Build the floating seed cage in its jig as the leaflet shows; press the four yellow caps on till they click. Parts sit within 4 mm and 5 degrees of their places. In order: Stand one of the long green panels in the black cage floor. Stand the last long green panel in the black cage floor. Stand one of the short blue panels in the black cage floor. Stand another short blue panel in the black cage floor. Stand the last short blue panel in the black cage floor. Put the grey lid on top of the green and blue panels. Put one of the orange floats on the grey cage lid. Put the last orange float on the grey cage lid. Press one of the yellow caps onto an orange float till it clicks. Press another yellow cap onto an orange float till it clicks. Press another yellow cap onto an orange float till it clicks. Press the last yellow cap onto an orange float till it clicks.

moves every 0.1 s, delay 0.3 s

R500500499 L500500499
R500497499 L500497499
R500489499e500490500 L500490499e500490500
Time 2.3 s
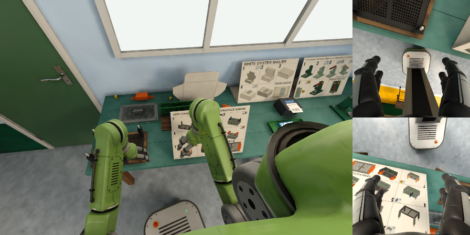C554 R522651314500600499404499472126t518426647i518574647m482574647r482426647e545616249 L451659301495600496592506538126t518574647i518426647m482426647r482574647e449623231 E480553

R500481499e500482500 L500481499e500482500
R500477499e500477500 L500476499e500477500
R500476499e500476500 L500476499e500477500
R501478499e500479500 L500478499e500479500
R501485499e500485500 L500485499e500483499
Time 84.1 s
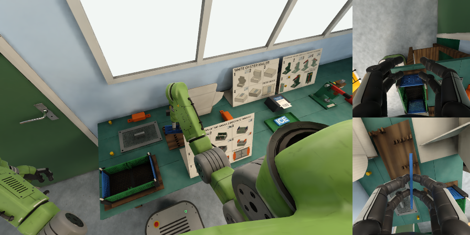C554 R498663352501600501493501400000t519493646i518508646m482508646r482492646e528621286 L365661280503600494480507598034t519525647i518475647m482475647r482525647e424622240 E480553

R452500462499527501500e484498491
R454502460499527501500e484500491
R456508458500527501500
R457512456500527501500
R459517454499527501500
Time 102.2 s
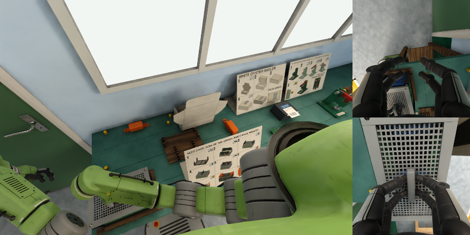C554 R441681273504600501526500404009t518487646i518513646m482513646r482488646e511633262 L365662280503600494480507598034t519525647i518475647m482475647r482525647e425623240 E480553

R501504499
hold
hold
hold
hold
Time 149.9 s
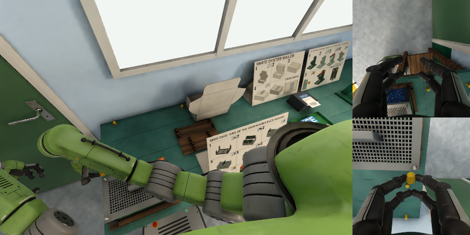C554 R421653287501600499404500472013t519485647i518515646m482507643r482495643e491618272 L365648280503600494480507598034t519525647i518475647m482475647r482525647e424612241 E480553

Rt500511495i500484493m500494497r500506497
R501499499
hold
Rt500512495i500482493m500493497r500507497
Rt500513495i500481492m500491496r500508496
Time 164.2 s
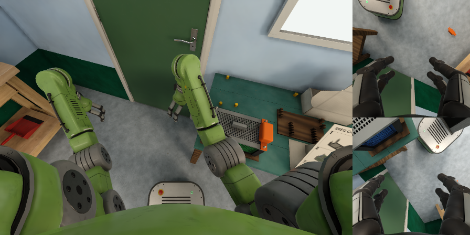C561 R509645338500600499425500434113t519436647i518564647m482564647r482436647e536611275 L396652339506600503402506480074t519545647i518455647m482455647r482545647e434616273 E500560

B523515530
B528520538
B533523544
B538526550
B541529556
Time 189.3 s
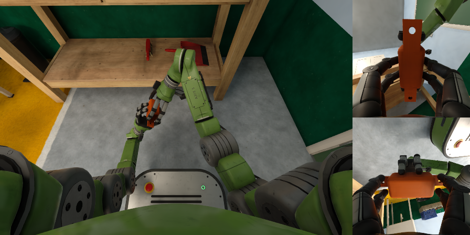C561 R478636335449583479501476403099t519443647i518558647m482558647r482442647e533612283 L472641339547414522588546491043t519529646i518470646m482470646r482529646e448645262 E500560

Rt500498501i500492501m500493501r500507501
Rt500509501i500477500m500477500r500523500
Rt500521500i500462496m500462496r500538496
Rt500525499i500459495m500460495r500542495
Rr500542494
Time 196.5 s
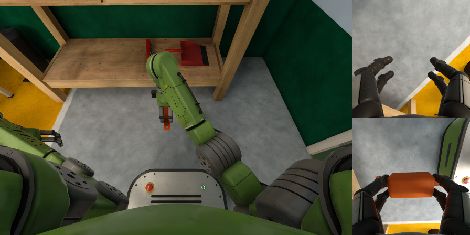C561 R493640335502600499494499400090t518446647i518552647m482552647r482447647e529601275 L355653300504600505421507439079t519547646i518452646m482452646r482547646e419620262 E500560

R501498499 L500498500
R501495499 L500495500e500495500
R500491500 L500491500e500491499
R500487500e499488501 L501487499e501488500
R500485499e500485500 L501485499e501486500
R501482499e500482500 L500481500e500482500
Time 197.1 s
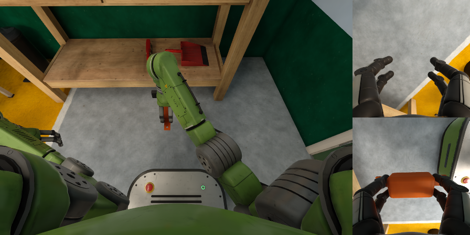C561 R493639335501600499494499400090t519446647i518552647m482552647r482447647e529601275 L355653300504600505421507439079t519547646i518452646m482452646r482547646e419619262 E500560

R501479499e500480500 L500479500e500480500
R501476500e500476500 L501476499e501477500
R500474500e500474500 L501473499e501474499
R500471500e500473501 L500470500e500472500
R501471499e500473501 L500471500e500473500
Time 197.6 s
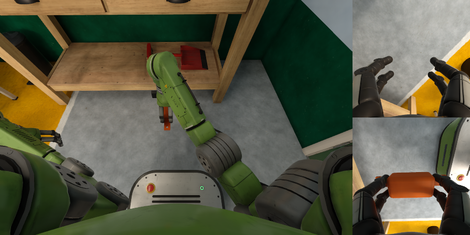C561 R493639335501600499494499400090t518446647i518552647m482552647r482447647e529602274 L355653300504600505421506439079t519547646i518452646m482452646r482547646e419620262 E500560

R501474499e500475500 L501474499e500476500
R500476499e500477500 L501475499e500477500
R500476500e500477501 L500476500e500478500
R501477500e500478501 L500478500e500479500
R501477499e500478500 L500477499e500479500
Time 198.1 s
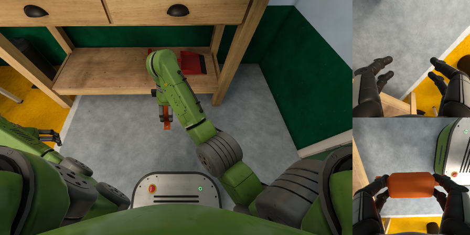C561 R493637335501600499494499400090t518446647i518552647m482552647r482447647e529601275 L355651300504600505421506439079t519547646i518452646m482452646r482547646e419618262 E500560

R501479499e500479500 L501478499e501479500
R500479499e500479500 L501478499e501479500
R500477500e500478501 L501476500e500478500
R501477500e500478501 L500477500e500478500
R501477499e500478500 L500477499e500479500
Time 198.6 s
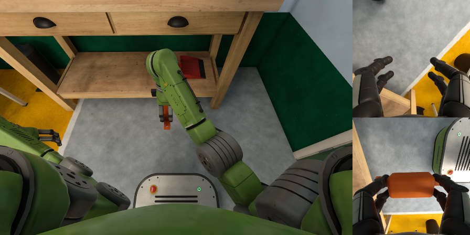C561 R493638335502600499494499400090t518446647i518552647m482552647r482447647e529599275 L355651300504600505421506439079t519547646i518452646m482452646r482547646e419617262 E500560

R501478499e500478500 L501478499e500479500
R500477499e500478500 L501477500e500478500
R501478499e500479500 L501478500e500479500
R501479499e500479500 L500478499e500480500
R501480499e500480501 L500479499e500481500
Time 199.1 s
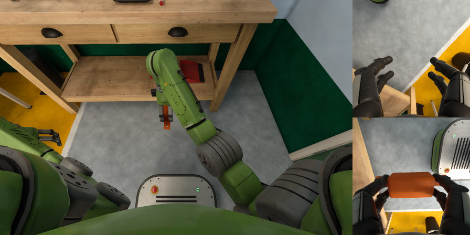C561 R493637335501600499494499400090t518446647i518552647m482552647r482447647e529600275 L355651300504600505421506439079t519547646i518452646m482452646r482547646e419618262 E500560

R500479500e500480501 L500479499e500480500
R500479500e500480501 L501480499e501480500
R501478499e500479500 L501478499e500479500
R501479499e500480500 L501478500e500480500
R501480499e500481500 L501479500e500481500
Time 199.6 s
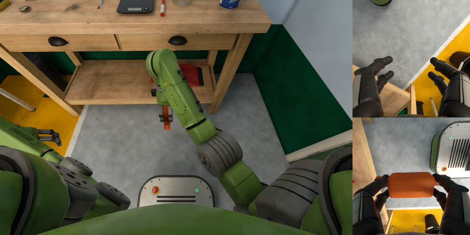C561 R493637335501600499494499400090t519446647i518552647m482552647r482447647e529600275 L355651300504600505421506439079t519547646i518452646m482452646r482547646e419618261 E500560

R501481499e500481501 L501481499e500482500
R501479499e500480501 L501479499e500481500
R501480499e500480501 L500479499e500481500
R500479500e500480501 L500479499e500480500
R500480499e500480501 L501480499e500481500
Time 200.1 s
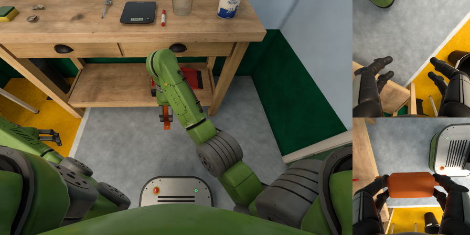C561 R493637334501600499494499400090t518446647i518552647m482552647r482447647e529600274 L355650300504600505421506439079t519547646i518452646m482452646r482547646e419618261 E500560

R501479499e500480500 L501479500e500481500
R501481499e500482500 L501480500e500482500
R501481499e500482501 L501481499e500482500
R501481499e500482501 L501481499e500482500
R501480499e500481501 L500480499e500481500
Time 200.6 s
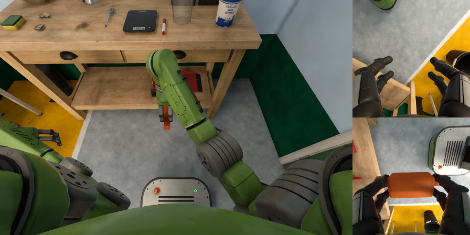C561 R493637335501600499494499400090t518446647i518552647m482552647r482447647e529600274 L355650300504600505421506439079t519547646i518452646m482452646r482547646e419618262 E500560

R501480499e500481501 L500480499e500481500
R501481499e500482501 L501481499e500482500
R501482500e500482501 L501482499e500483500
R501483500e500483501 L501482500e500484500
R501484499e500485500 L501484500e500485500
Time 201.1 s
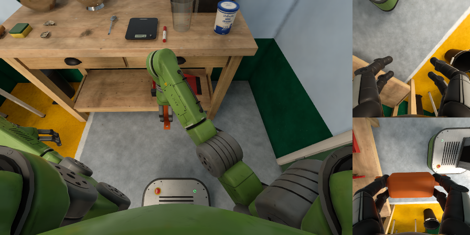C561 R493637334501600499494499400090t518446647i518552647m482552647r482447647e529599274 L355651300504600505421506439079t519547646i518452646m482452646r482547646e419617261 E500560

R501487499e501487499 L501487499e501487499
R500491499e500489500 L501490499e501490499
R501494499e500494500 L501494499e501495499
R501497499
hold
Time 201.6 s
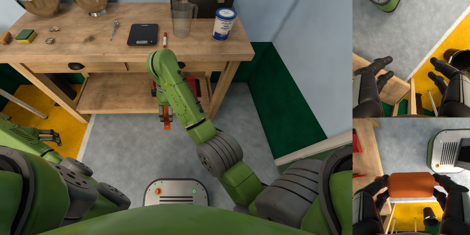C561 R493638335501600499494499400090t518446647i518552647m482552647r482447647e529599274 L355651300504600505421506439079t519547646i518452646m482452646r482547646e420617261 E500560

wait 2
R501497499 L501496499
R501492499e500493501 L501492499e500494500
R501486499e500487501 L501486499e500488500
R501481499e500482501 L500480499e500482500
R501476499e500478501 L500476499e499478500
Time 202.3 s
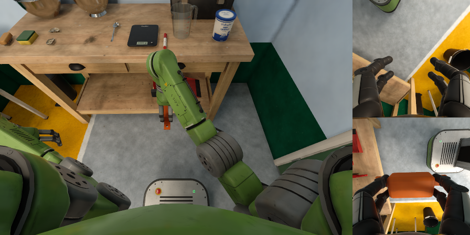C561 R493637335502600499494499400090t518446647i518552647m482552647r482447647e529598274 L355651300504600505421506439079t519547646i518452646m482452646r482547646e420616261 E500560

R501473499e500475501 L501472499e499475500
R501474499e500476501 L501474499e500476500
R501477499e500478501 L501477499e500478500
R501479499e500479501 L501478500e500480500
R500479499e500479500 L501478500e500480500
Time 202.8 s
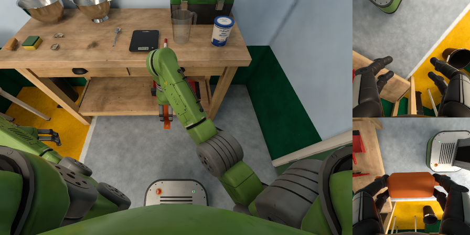C561 R493636335502600499494499400090t519446647i518552647m482552647r482447647e529597274 L355649300504600505421506439079t519547646i518452646m482452646r482547646e420614261 E500560

R500478499e500478501 L501478499e500479500
R501477499e500478501 L501478499e500479500
R502478499e500479501 L501478499e500479500
R501478499e500479500 L501478499e500479500
R501478499e500478501 L501477499e500479500
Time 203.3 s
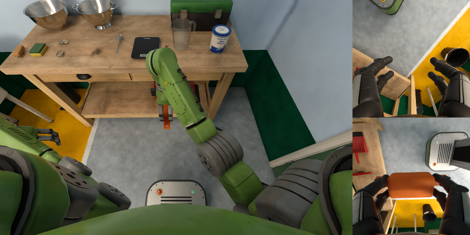C561 R493636335501600499494499400090t518446647i518552647m482552647r482447647e529597274 L355650300504600505421506439079t519547646i518452646m482452646r482547646e420615261 E500560

R501477499e500478501 L501477499e500479500
R501478499e500479501 L501478499e500479500
R501479499e500479501 L501478499e500479500
R501479499e500479500 L501478499e500480500
R501481499e500482500 L501481499e500482500
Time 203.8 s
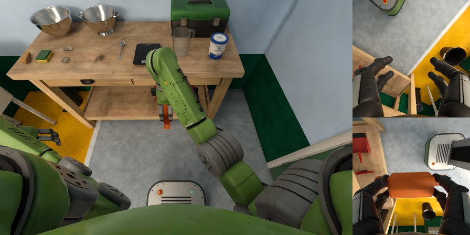C561 R493636335501600499494499400090t518446647i518552647m482552647r482447647e529597274 L355650300504600505421506439079t519547646i518452646m482452646r482547646e420615261 E500560

R501487498e501486500 L501487499e501486499
R501493499e501492500 L501493499e501493499
Re500498501
R501499499e500500500 Le500500500
hold
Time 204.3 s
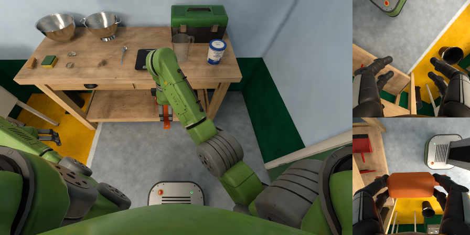C561 R493637334501600499494499400090t518446647i518552647m482552647r482447647e529598274 L355650300504600505421506439079t519547646i518452646m482452646r482547646e420616261 E500560

hold
hold
B498499499
B494497496
B488495491
B482493487
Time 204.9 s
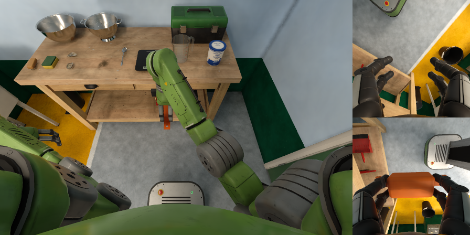C561 R493637334502600499494499400090t518446647i518552647m482552647r482447647e530598274 L355650300504600505421506439079t519547646i518452646m482452646r482547646e420616261 E500560

B476491483
B470489479
B465487475
B460485472
B456483468
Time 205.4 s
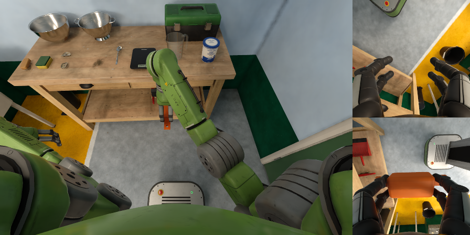C561 R493637334501600499494499400090t518446647i518552647m482552647r482447647e530598273 L355650300504600505421506439079t519547646i518452646m482452646r482547646e420616260 E500560

B451481465
B447480462
B443479459
B440478457
B438477456
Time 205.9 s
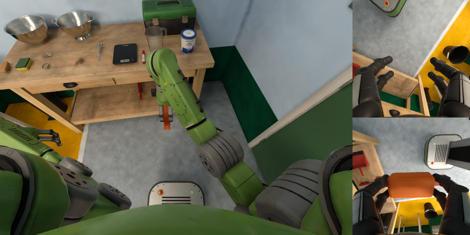C561 R493637334501600499494499400090t518446647i518552647m482552647r482447647e530598273 L355650300504600505421506439079t519547646i518452646m482452646r482547646e420616260 E500560

L500499499 B435477453
B432476452
B431475451
B431475451
B431475450
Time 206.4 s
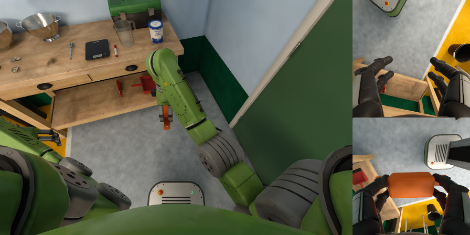C561 R493637334501600499494499400090t518446647i518552647m482552647r482447647e529598273 L355650300504600505421506439079t519547646i518452646m482452646r482547646e420616260 E500560

B430475450
B431475451
B432476452
B434476453
B436477454
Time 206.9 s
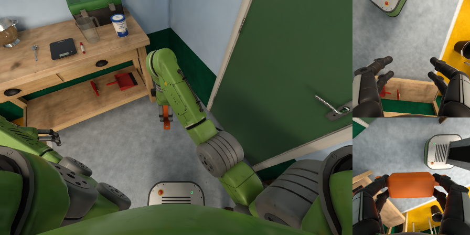C561 R493637334501600499494499400090t518446647i518552647m482552647r482447647e529598274 L354650300504600505421506439079t519547646i518452646m482452646r482547646e419616261 E500560

B438478456
B442479459
B446480461
B450481463
B454482466
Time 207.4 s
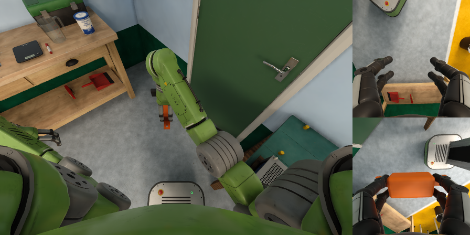C561 R493637335501600499494499400090t518446647i518552647m482552647r482447647e531598271 L354650301504600505421506439079t519547646i518452646m482452646r482547646e421616260 E500560

B458484470
B463486474
B469488478
B474490481
Rt500522499r500543495 B479492485
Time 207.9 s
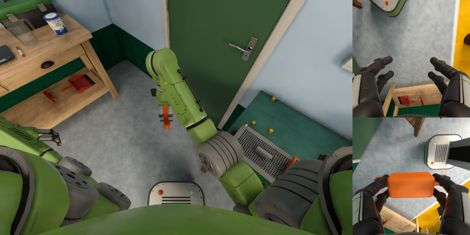C561 R493637335501600499494500400090t518446647i518552647m482552647r482447647e529598275 L354650301504600505421506439079t519547646i518452646m482452646r482547646e419616262 E500560

B485494489
B491496494
hold
hold
hold
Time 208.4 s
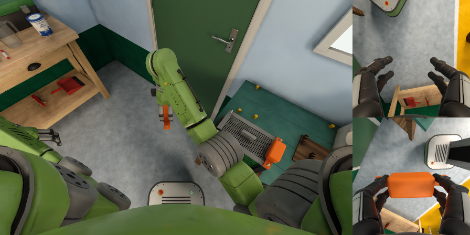C561 R493637335501600500494500400090t518446647i518552647m482552647r482447647e529598275 L354650301504600505421507439079t519547646i518452646m482452646r482547646e419616262 E500560

hold
hold
hold
hold
hold
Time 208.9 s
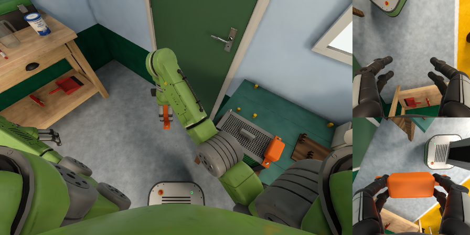C561 R493637334502600499494499400090t518446647i518552647m482552647r482447647e530598274 L355650300505600505421506439079t519547646i518452646m482452646r482547646e420616261 E500560

hold
B500500499
B503496493
B508491482
B514484469
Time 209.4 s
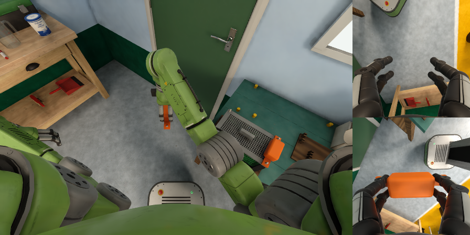C561 R493637335502600499494499400090t518446647i518552647m482552647r482447647e529598274 L355650300504600505421506439079t519547646i518452646m482452646r482547646e420616261 E500560

B518478457
B523472447
B526467438
B529464431
B530461426
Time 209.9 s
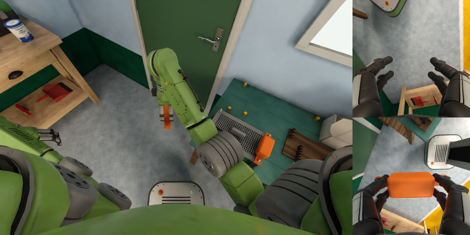C561 R494637335502600500494500400090t518446647i518552647m482552647r482447647e534598276 L356651301505600505421507439079t519547646i518452646m482452646r482547646e424616265 E500560

B531459423
B531459423
B531460423
B530462427
B527465433
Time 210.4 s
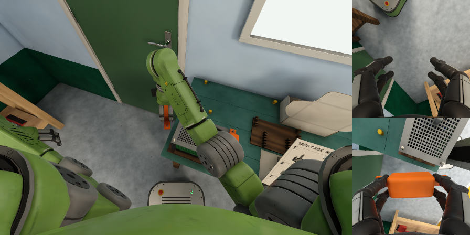C561 R493637334502600499494499400090t518446647i518552647m482552647r482447647e530598274 L355650300505600505421506439079t519547646i518452646m482452646r482547646e420616261 E500560

B524469440
B521474449
B517479460
B512486472
B507492484
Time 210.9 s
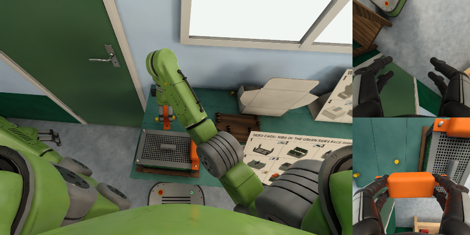C561 R492637334501600499494499400090t518446647i518552647m482552647r482447647e529598273 L354650300504600505421506439079t519547646i518452646m482452646r482547646e419616260 E500560

hold
hold
hold
hold
hold
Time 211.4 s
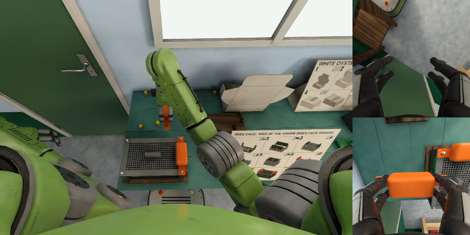C561 R492637334501600499494499400090t518446647i518552647m482552647r482447647e529598273 L354650300504600505421506439079t519547646i518452646m482452646r482547646e419616260 E500560

hold
hold
hold
hold
hold
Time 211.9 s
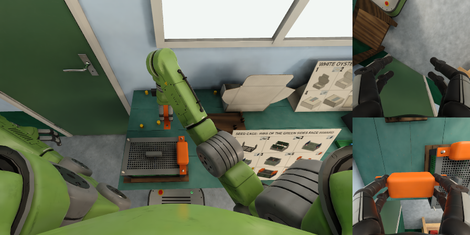C561 R493637334501600499494499400090t518446647i518552647m482552647r482447647e529598274 L355650300504600505421506439079t519547646i518452646m482452646r482547646e419616261 E500560

R497499495
R491499488
R479498476e493505492
R466498465e488507489 Le499500501
R458499459500499500500
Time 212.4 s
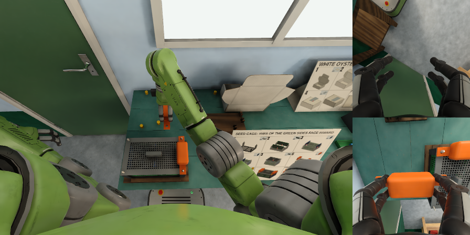C561 R492637333502600499494499400090t518446647i518552647m482552647r482447647e529598273 L355650300504600505421507439079t519547646i518452646m482452646r482547646e420616261 E500560

R455500457
R455501458
R456503458
R457509456499499501500e481506489 Le499499500
R459516454
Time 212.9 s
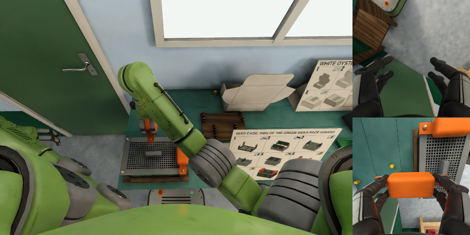C561 R471636314502600500495500400090t518446647i518552647m482552647r482447647e521600267 L355649300504600505421507439079t519547646i518452646m482452646r482547646e420615262 E500560

R464522459e485507488
R470524468500500502500e488509490 Le499498500
R482518481
R494510492
hold
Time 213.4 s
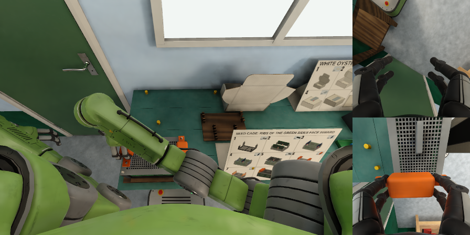C561 R448646291502600500496500400090t518446647i518552647m482552647r482447647e512604261 L355650301504600505421506439079t519547646i518452646m482452646r482547646e420615261 E500560

R502501499
hold
hold
hold
hold
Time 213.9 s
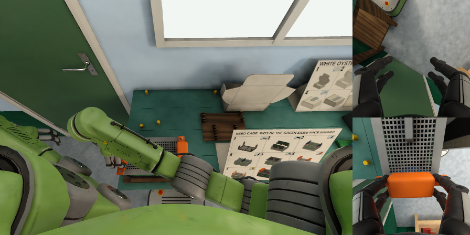C561 R446648289501600499495499400090t518446647i518552647m482552647r482447647e511606260 L355649300504600505421506439079t519547646i518452646m482452646r482547646e420614261 E500560

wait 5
R502499499
hold
hold
hold
R501502499500500499500
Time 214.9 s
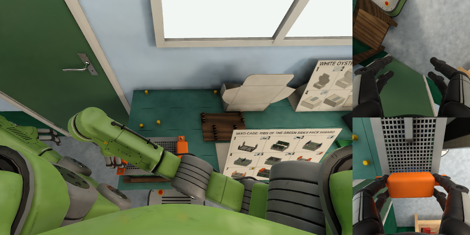C561 R446648289501600499495499400090t518446647i518552647m482552647r482447647e512606260 L355650300504600505421507439079t519547646i518452646m482452646r482547646e420614261 E500560

R501505499
R501507499
R502509500
R502510500
R501512499
R501510499
